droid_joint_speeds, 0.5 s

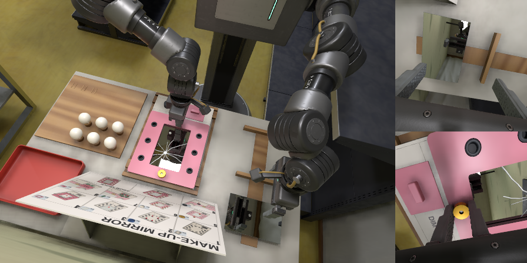R joints 107 19 -120 113 -61 6 95, 472 -151 42, 0 0 -100, 100 -7 0, 24. L joints 105 -9 -146 29 -70 58 -143, 697 147 147, 0 -1 -100, -100 9 0, 110. Torso joints 657. Base. Camera 899 -81 767, -48 0 -88, -18 98 10

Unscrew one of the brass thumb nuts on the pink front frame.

[0.09, -0.04, -0.13, 0.03, 0.14, 0.03, -1.86, 1.00, 0.01, -0.01, -0.03, 0.00, 0.02, 0.03, 0.01, 0.00, -0.006, 0.000, 0.000, 0.000]
